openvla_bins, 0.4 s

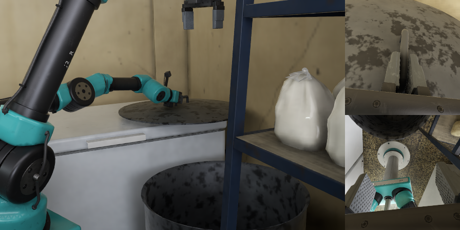R 87 -260 1095, 3 98 22, 75 12 -65, 94. L 29 -75 1790, 55 14 82, 82 11 -57, 12. Camera 1261, -3 -98 -22

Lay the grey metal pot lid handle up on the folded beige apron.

128 128 128 128 128 128 255 128 132 129 128 128 128 0
